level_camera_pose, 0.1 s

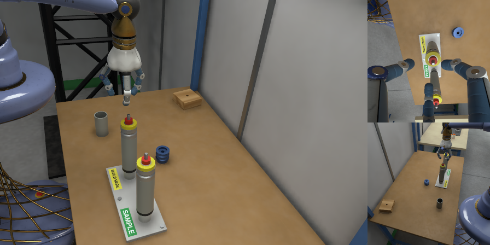R -130 464 765, -3 100 2, 97 4 -23, 54, tips 0 -37 146, 29 17 146, -29 17 146. Base. Camera 791, 5 58 81, 100 -9 0
R467616441497600502597504477054t500500500i500500500m500500500 B500500500

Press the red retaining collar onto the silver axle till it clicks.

R462612444496600503597504477088t500484500i516509501m484508501
